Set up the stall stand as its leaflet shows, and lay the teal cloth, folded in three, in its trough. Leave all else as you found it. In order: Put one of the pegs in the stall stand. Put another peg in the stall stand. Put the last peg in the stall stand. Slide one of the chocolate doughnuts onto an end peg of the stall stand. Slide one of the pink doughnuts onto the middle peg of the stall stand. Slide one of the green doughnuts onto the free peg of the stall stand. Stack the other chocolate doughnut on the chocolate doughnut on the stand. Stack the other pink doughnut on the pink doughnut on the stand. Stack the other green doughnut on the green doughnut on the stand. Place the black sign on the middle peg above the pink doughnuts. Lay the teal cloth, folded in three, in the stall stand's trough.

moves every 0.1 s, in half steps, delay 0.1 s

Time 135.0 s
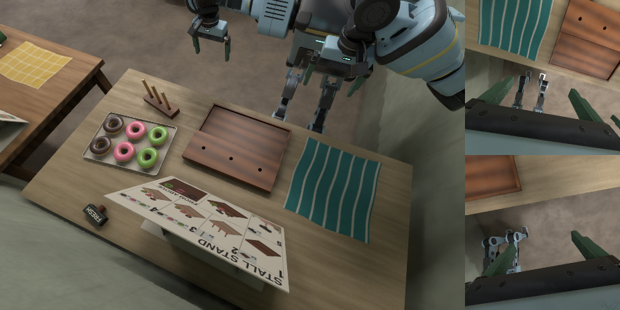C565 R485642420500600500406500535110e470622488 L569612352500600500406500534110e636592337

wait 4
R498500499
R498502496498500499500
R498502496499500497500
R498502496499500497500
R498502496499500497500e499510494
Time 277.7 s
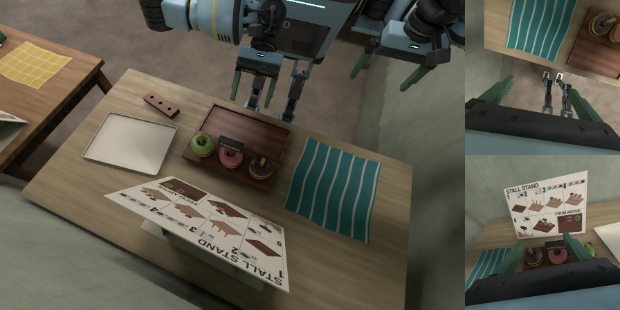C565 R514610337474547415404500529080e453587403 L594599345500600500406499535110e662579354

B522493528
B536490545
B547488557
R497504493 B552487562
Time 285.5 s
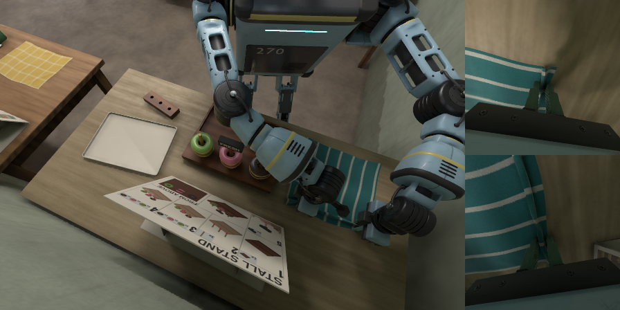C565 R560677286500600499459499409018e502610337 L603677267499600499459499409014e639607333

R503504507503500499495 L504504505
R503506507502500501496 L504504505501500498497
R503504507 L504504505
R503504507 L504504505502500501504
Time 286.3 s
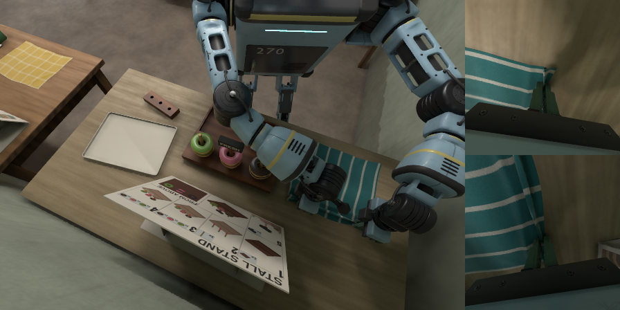C565 R561677288500600500459499409008e502610337 L604677269499600500458499409004e641607334

hold
R500504500
hold
hold
L500504500500498500504
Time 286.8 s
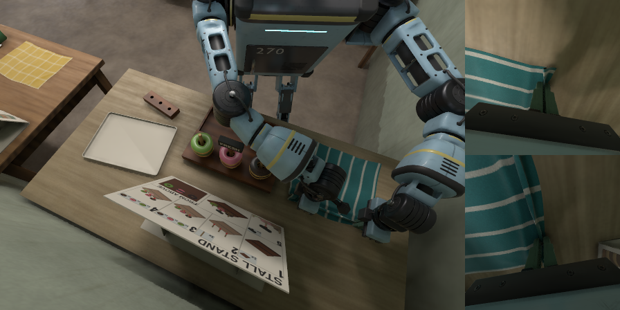C565 R561677288500600499459499409007e502610337 L604677269500600500458500409002e641607334

hold
L503504499500500500500
hold
hold
R499498502497500501500 L502496501497500501500
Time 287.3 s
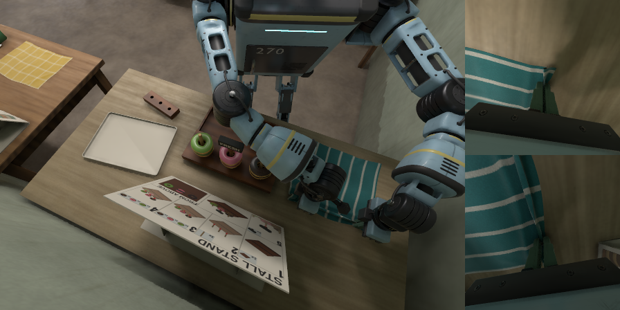C565 R561677288500600499459499409007e502610337 L604677269499600499459499409002e641607334

R501490503493500503500 L502490501493500503500
R501482503492500504500e489480495 L502484501492500504500
R501480506492500504500 L505480503489500505500
R502478508489500505500 L505480506489500505500
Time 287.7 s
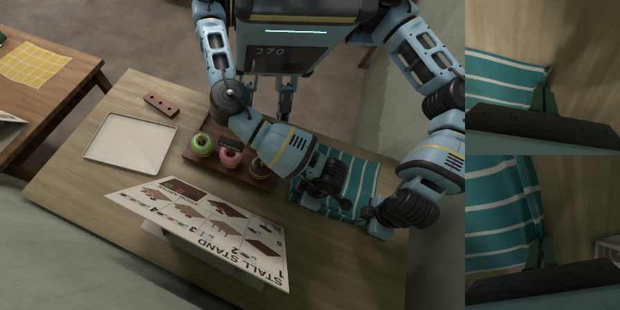C565 R561675289498600495459494409006e500608336 L604675269497600495459494409002e645606336

R505478511488500506500 L506478509489500505500
R505478513488502506500 L508478513488500506500
R505478518487502505500 L510478517485500507500
R507480522487500505497 L512480521485500507500
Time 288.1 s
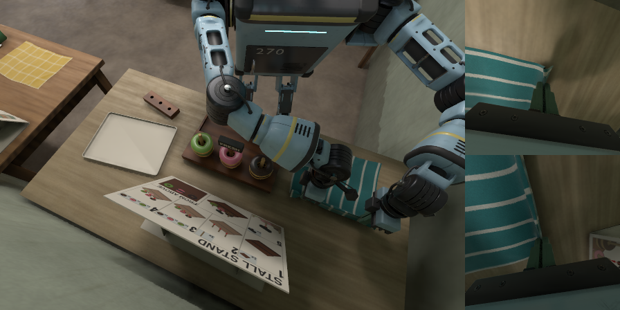C565 R562670291494599485459484410003e498604335 L605670272493599486459484410002e653604340

R509484526487500508500 L513482524487500505500
R511488530487500508500 L513486526487498505500
R513488531485500507504 L514490529485498507500
R513492531485500507500 L516494530485500507500
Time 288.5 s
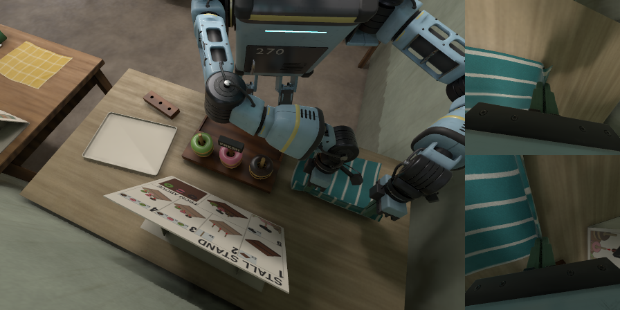C565 R564666297489596475460472413002e498601334 L607666277488596475460472412002e663602346

R513498531485500507500 L517496531484500506500
R514502529485500507500e522488503 L518500530484500506500
R514506529485500507500 L517506529485500507500
R514508529487500508500 L516510526485500507500
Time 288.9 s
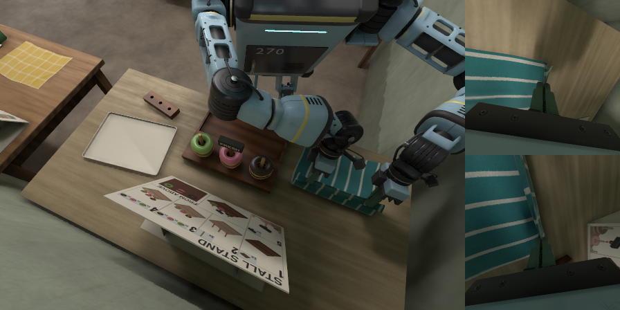C565 R568666303484592464462460417002e501598335 L611666284483592464462460417002e673603356

R511512527487500508500 L515512525487500505500
R510514524488500506500 L514516522487500505500
R510516521488500506500 L511518520488500506500
R506516519489500505500 L509518516489498505500
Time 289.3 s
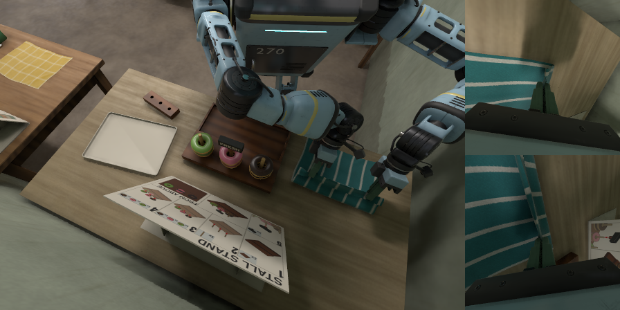C565 R570669309480587455464451421002e506599336 L613669289479587455464450421002e680604364

R504514515489500505500 L509516511489498505500
R502514511492500504500 L508516510491500503500
R502514511492500504500 L506514509493500503500
R503508507 L505508503494500501500
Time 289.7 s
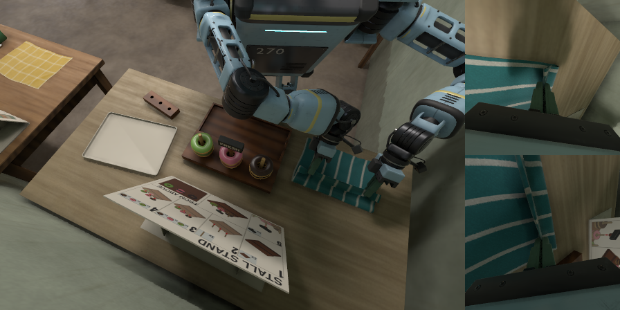C565 R571672312477583449466444425002e510601337 L614672292476583449466444425002e683606369

hold
hold
hold
R498500503502500501514 L503500499500498500514
R499500504502500501521 L504498501500498500521
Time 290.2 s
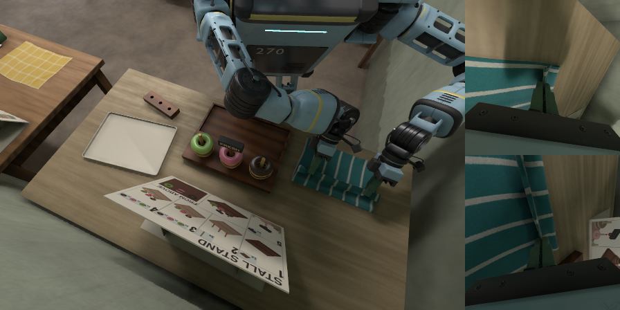C565 R572672313477582447466442426002e511601338 L615672293476581447466442426002e683606371

L502498504
R502500504500500500513 L502498504500500500513
R502498504
R502498504 L502498504
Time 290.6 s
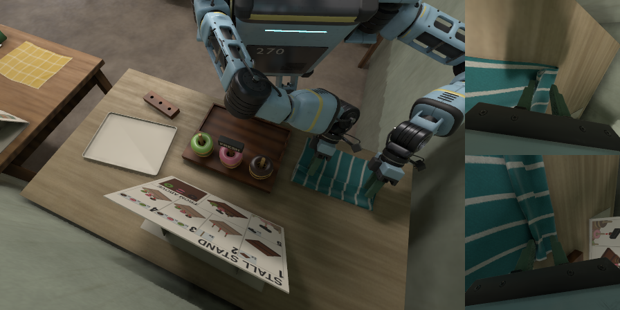C565 R572672313476582448466442426036e512601338 L615672293476581447467442426037e684606371

hold
hold
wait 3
R502500501
hold
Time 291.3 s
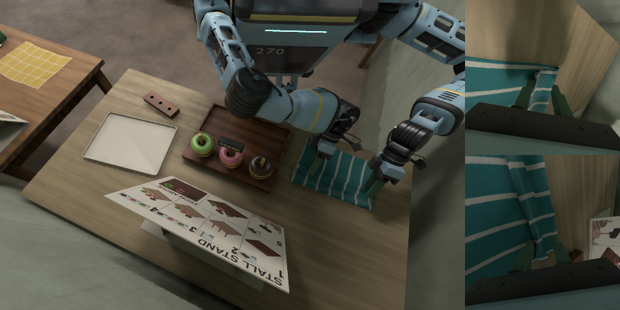C565 R572672314476582447466442426036e512601338 L616672294476581447467442426037e684606372

hold
hold
R502498504504500498500 L501498503504500498500e497490493
R504496508508500496503 L503496507508502496503
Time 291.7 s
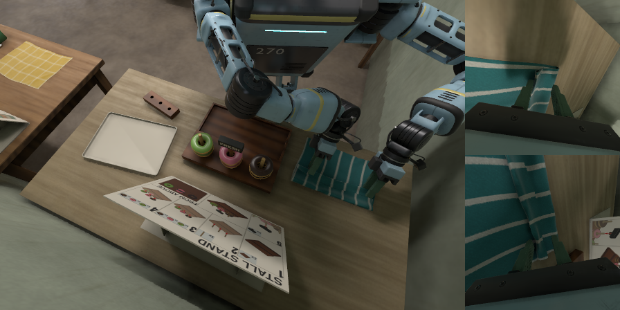C565 R572672314477582448466443425036e512601338 L616672294476582448467442425037e684606372

R505494511512500494500 L505494511513500495500
R508492513517500493503 L507494515517500493500
R509490516520500492500 L506488516521500490500
R510488517521500490500 L504490519522500489500
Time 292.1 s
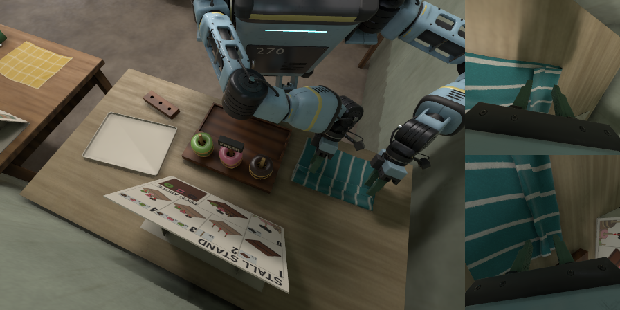C565 R574670317481588457464453420042e510601337 L617670296480588457464452420040e683603370

R509494516522500489500 L503494517522500489500
R505500513524502490500e483504496 L505500513524500490506
R505506511524500490500 L505504511523500492500
R505506511522500489500 L506508509522500489496
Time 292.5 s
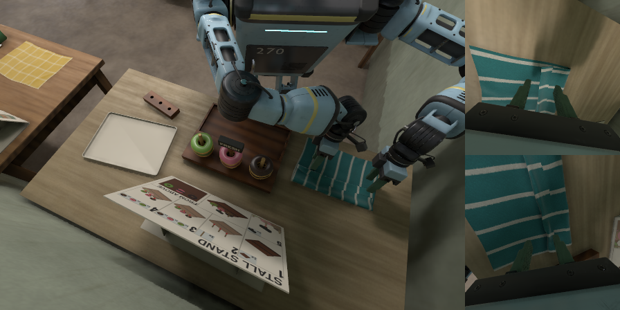C565 R575669320488596473460470413042e506602336 L618669300487595473461470413046e681602366

R503508509522500489500 L505508511522500489500
R504506508521500490500 L505506511522500489500
R503506509521500490500 L505506511521500490500
R505506511518500491500 L504504508519500494500
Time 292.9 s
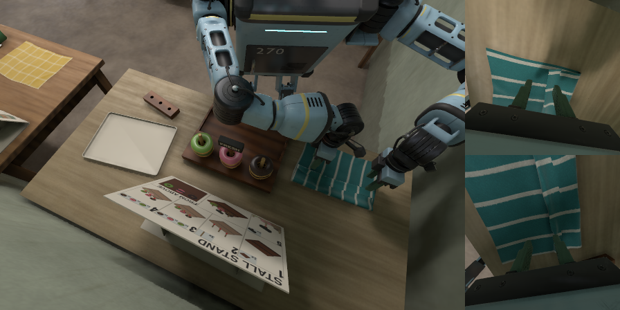C565 R576671322496599490459489410042e503606336 L619671302495599489459488410042e677601360

R503504507515500493500 L504502505515500493500
R502502504509500497500 L502502504511500495500
R502500501506500499500
hold
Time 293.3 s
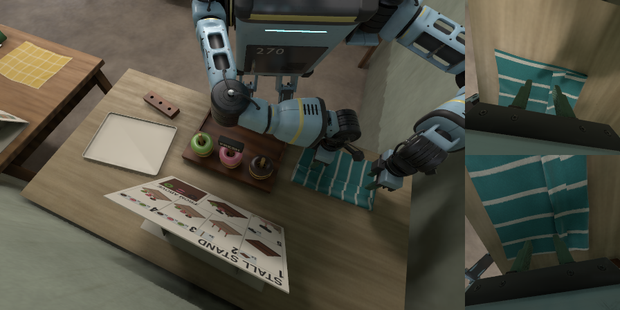C565 R577671324500600499458499409042e501608336 L620671303499600499459499409042e674601356

hold
hold
R501506503500500500493 L501506506500500500493
R502512504 L505512511
R503514507 L505514511500500500493
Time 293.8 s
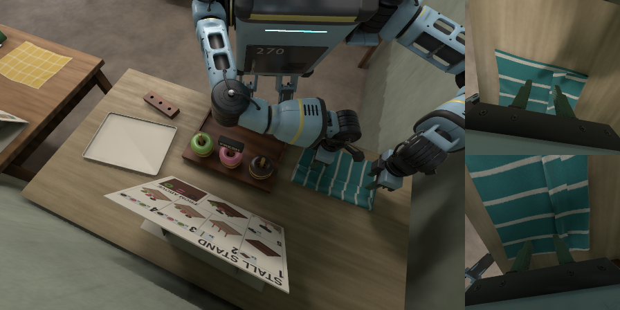C565 R577672324500600500458500409042e501609336 L620672304499600500459499409038e674602357

R504514508498500499493 L504514508500500500493
R503514507 L503514507500500500493
R501514503500500500494 L501514503500500500494
R500510500 L500512500
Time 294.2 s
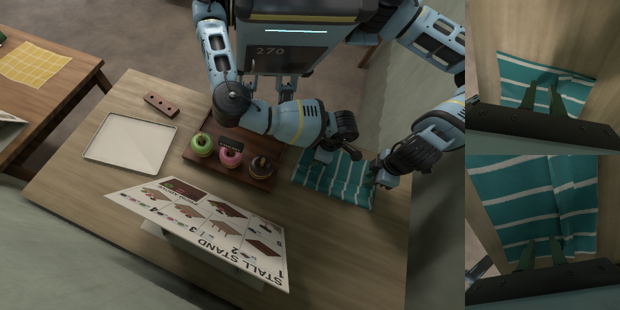C565 R578675325500600499458499409028e501611337 L621675306499600500459499409024e675603358

R500508500500500500506 L500508500500500500506
R498504499 L499504497
R498502496500500500505 L498502496500500500509
R497500493 L496500495
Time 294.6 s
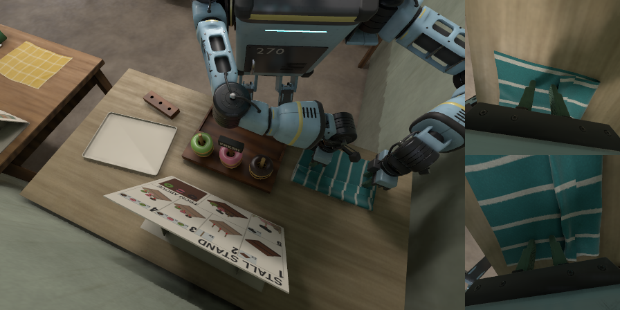C565 R578677325500600499458500409028e501612337 L621677306499600500459499409028e675604358

R497500493500500500506 L497500493500500500506
R496500495 L499500494
R498500496500500500505 L498500496500500500505e496494495
R499500494 L496500495
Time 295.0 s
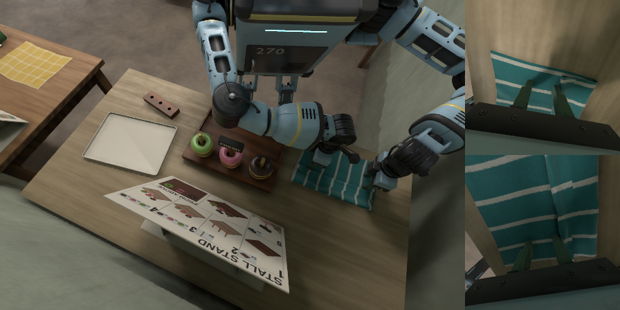C565 R577677324500600499458500409039e501612337 L620677304499600500459499409039e674604357

R499500494 L497500493
R498502496
L499500497
R500504500 L500504500
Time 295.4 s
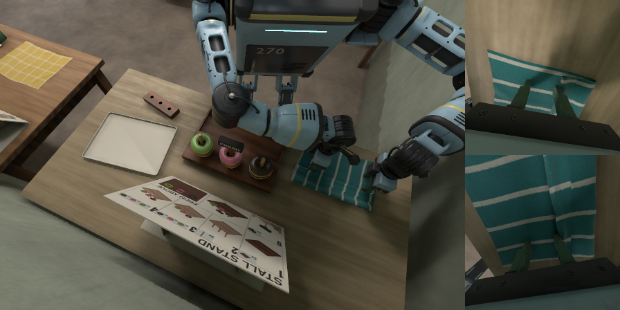C565 R577677323500600499459500409044e501612337 L620677303499600500459499409044e673603356

R502506501 L500506500
hold
R500504500
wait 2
R500504500500500500495 L500504500500500500495
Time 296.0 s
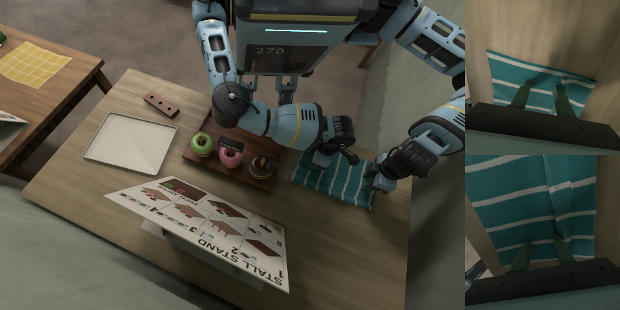C565 R577677323500600499458500409044e501612337 L619677303499600500459499409044e673603356

hold
hold
hold
R500504500500500500495 L502504501500500500495
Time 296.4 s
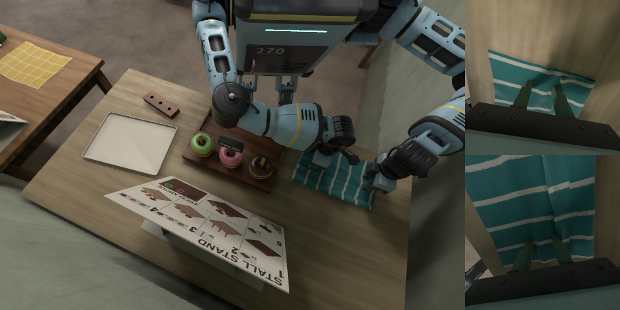C565 R577677323500600499459500409039e501612337 L619677303499600500459499409039e673603355

hold
hold
hold
R498504499500500500495 L500504500500500500495
hold
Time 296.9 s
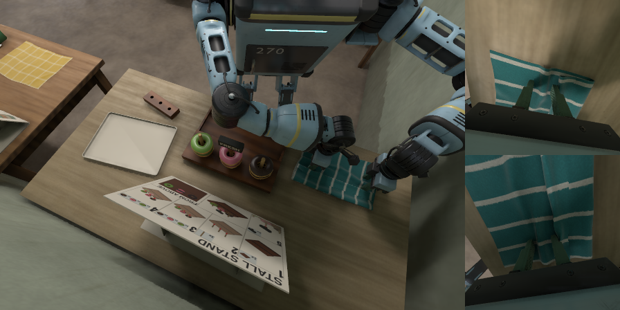C565 R577677323500600499459500409034e501612337 L619677303499600500459499409034e673603356

hold
hold
R501504498500500500495 L500504500500500500495
hold
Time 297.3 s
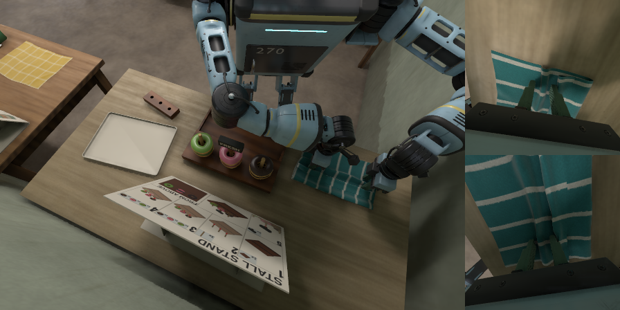C565 R577677323501600499459500409024e501612337 L619677303500600500459499409024e673603356

R500504500
hold
R500504500500500500495 L500504500500500500495
hold
hold
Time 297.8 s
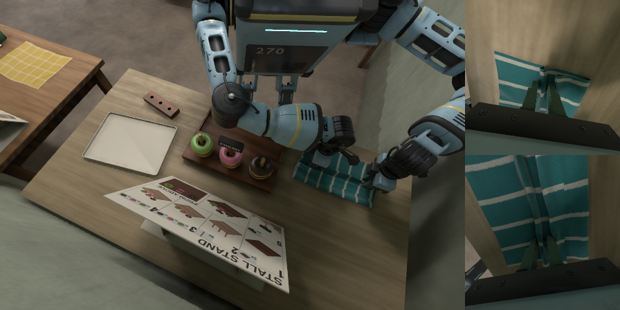C565 R577677323501600499459500409019e501612337 L619677303500600499459499409020e673603355

hold
R500504500502500501495 L500504500500500500495
hold
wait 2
R500504500500500500496 L503504499500500500495
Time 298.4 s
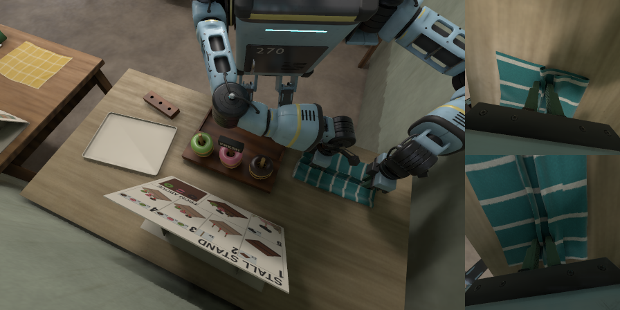C565 R577677323500600500459500409014e501612337 L619677303500600499459499409015e673603355

hold
R500504500500500500497
L500504500
L500504500500500500497
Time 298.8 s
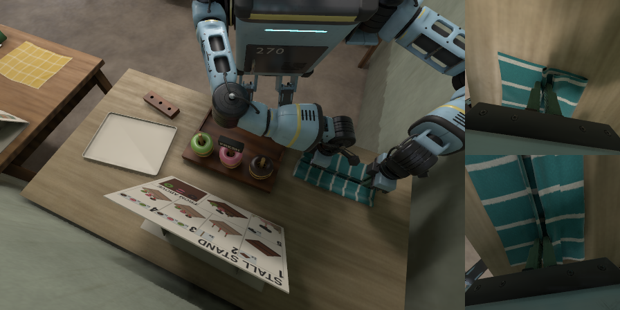C565 R577677323500600500459500409005e501612337 L619677303500600499459499409010e673603356

hold
L502504501500500500504
hold
R500504500500500500497 L501504498500500500497
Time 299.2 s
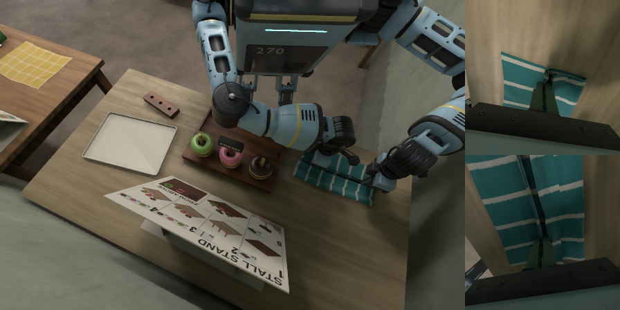C565 R577677323500600500459500409005e501612337 L619677303500600499459499409005e673603356

hold
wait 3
R500506500500500500504 L502504501500500500504
hold
hold
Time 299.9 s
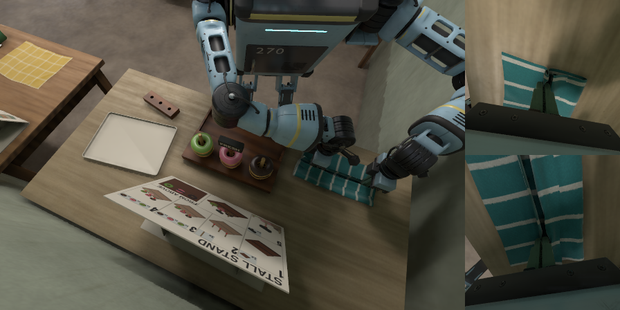C565 R577677323501600499459500409002e501612337 L619677303500600499458499409002e673603356

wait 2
R498498499 L501496498
R497488498 L499488497
R497474498e499480494 L499474494
R497466498e497474493 L498464496
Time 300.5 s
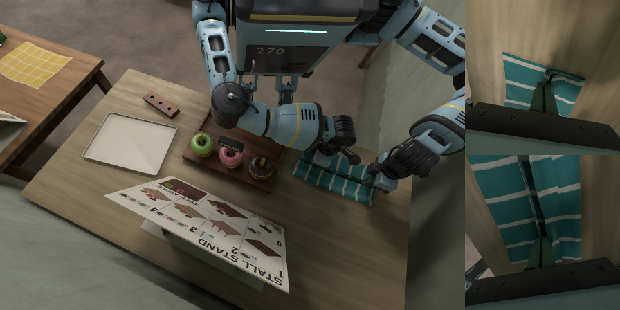C565 R576675322501600499459500409002e501612337 L619675303499600499458499409002e673603356

R496458495 L499458494
R496456495 L498454492
R496454495 L498452492
R495454497 L498454492
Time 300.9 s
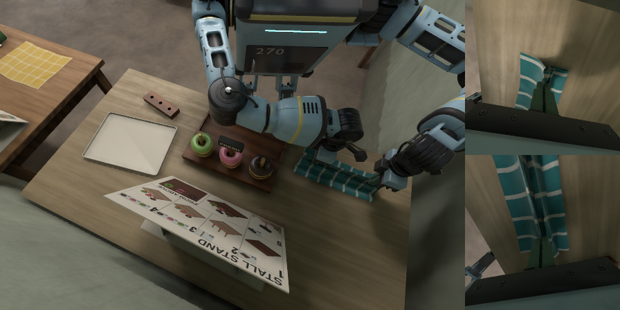C565 R576666321501600499459500409002e499606335 L619666302499600499459499409002e673600355

R496452495 L497454493
R498454496 L498454496e496476495
R498454496 L499452497
R498454499 L499452497
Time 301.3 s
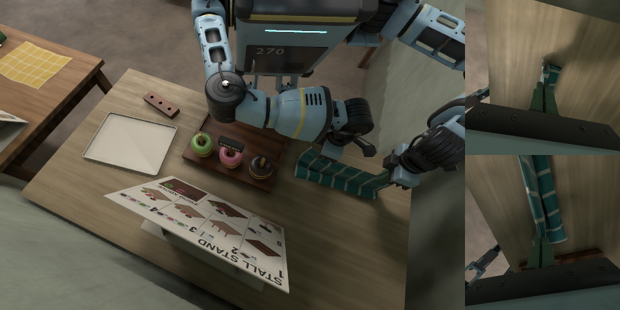C565 R575656320501600499459500409002e499601335 L618655300500600499458499409002e673596355

R500452500 L499454497
R501452503 L499454497
R501454503e503468499 L500454500
R502454501 L502452501
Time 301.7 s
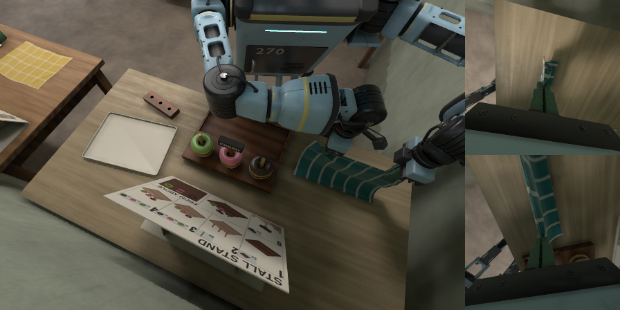C565 R575645321501600499459500409002e499596334 L618645300499600499459499409002e673592355

R500454500 L502452501
R500454500 L501454503
R502454501 L501454503
R502454504 L502454501
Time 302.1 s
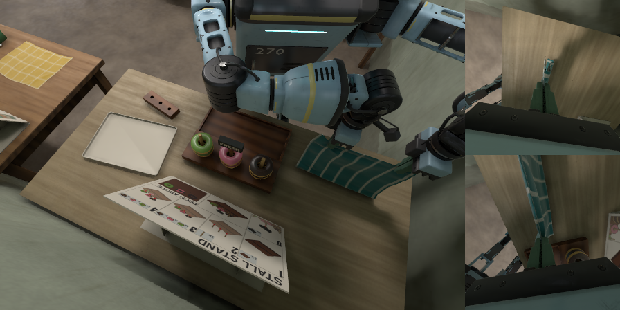C565 R575635321501600499459500409002e499590335 L618634301499600499458499409002e673588355

R502458501 L502458501
R502462501e503492502 L500462500e496478499
R502470501e505478503 L500470500
R500480500 L501480503
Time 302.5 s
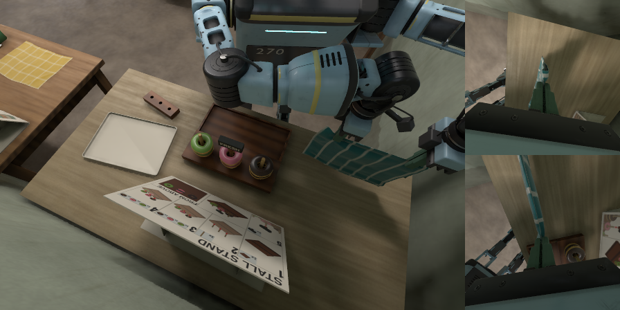C565 R576626321501600500459500409002e501586335 L618625301499600499459499409002e672584355

R500490500 L502490501
R500498500 L500498500
hold
hold
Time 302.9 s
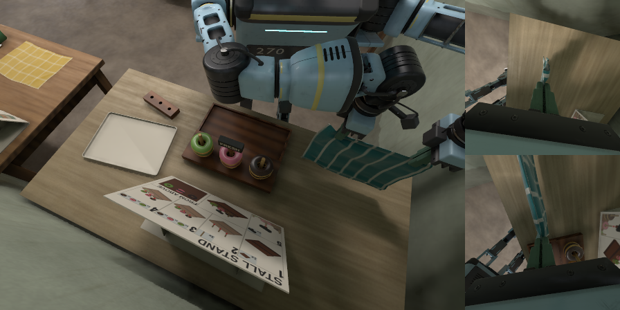C565 R576624321500600500459500409002e501583336 L618623301500600499459499409002e672582355

hold
hold
hold
hold
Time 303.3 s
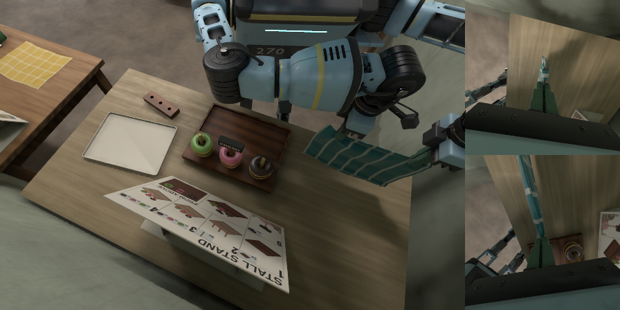C565 R576624321501600500459500409002e501583336 L618623301500600499459499409002e672582355

hold
hold
hold
hold
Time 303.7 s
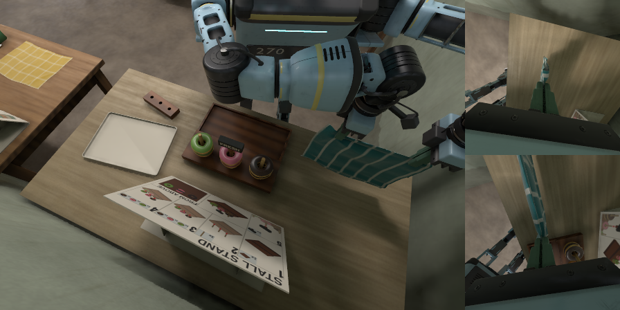C565 R576624321501600500459500409002e501583336 L618623301500600499458499409002e672582355

hold
hold
hold
hold
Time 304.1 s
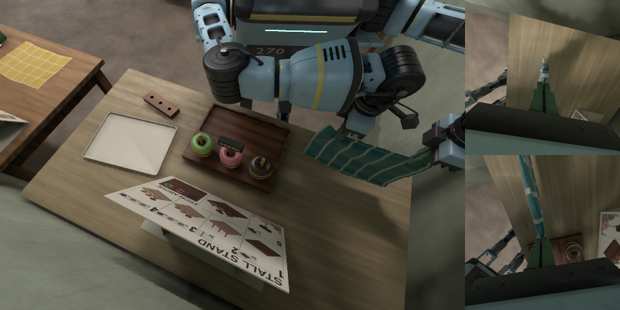C565 R576624321501600500459500409002e501583336 L618623301500600499458499409002e672582355

hold
hold
hold
hold
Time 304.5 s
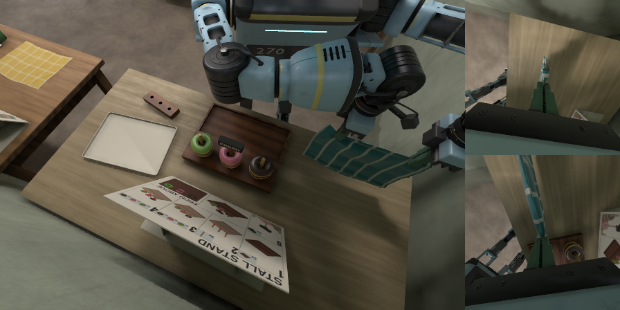C565 R576624321501600500459500409002e501583336 L618623301500600499459499409002e672582355

hold
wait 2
B496498500
B486493500
B473487500
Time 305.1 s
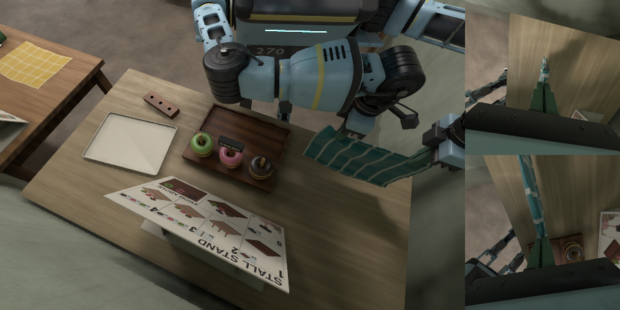C565 R576624321500600500459500409002e501583336 L618624301500600499459499409002e672582355

B460481500
B452477500
B448475500
B449475500
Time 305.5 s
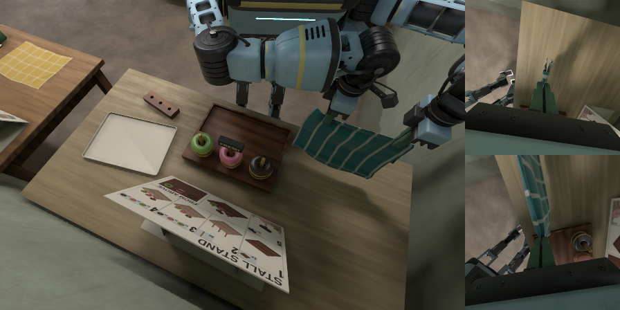C565 R569624338500600500459500409002e494583352 L611624318500600499458499409002e665582371

B453477499
B461481499
B472487500
B485493501
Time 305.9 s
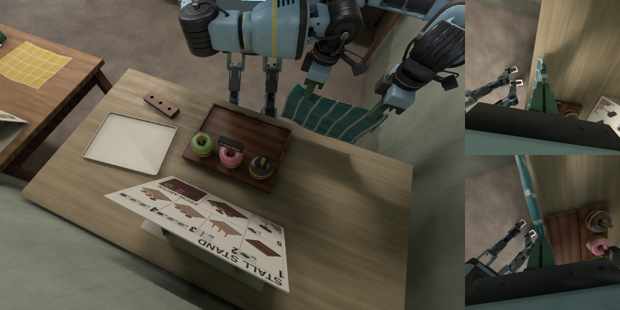C565 R559624360501600499458500409002e484583373 L602623339500600499458499409002e656582392

hold
R503504492502500501500
R501502496
hold
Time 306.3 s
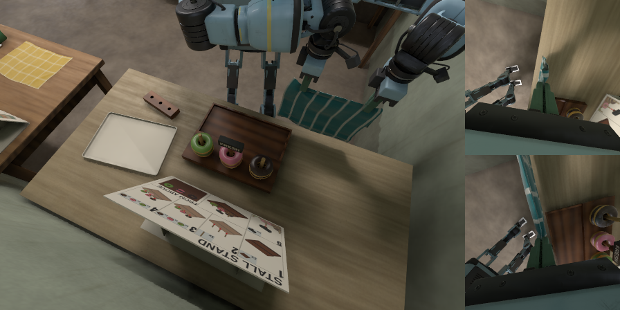C565 R558624362500600500458500409002e483583377 L601624342500600499459499409002e654582396

hold
hold
hold
hold
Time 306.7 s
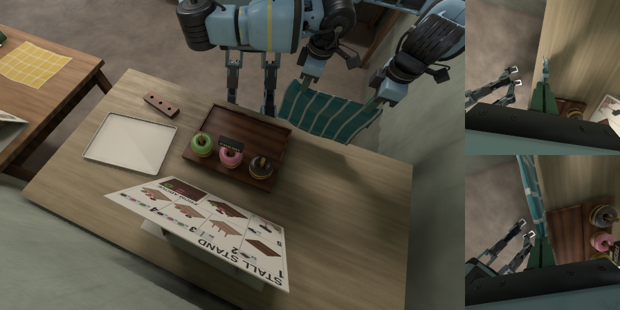C565 R558624363500600500459500409002e483583377 L600623343500600499458499409002e654582396

hold
hold
hold
hold
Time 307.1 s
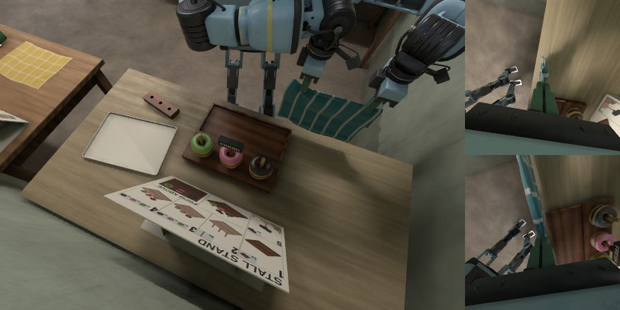C565 R558624363500600500459500409002e483583377 L600623343500600499458499409002e654582396

hold
hold
hold
hold
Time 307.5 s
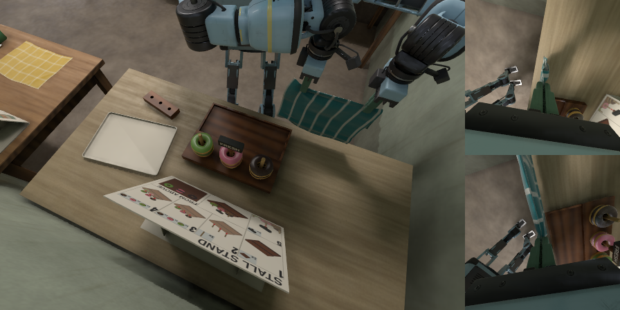C565 R558624363500600500459500409002e483583377 L601623343500600499458499409002e654582396

hold
hold
hold
hold
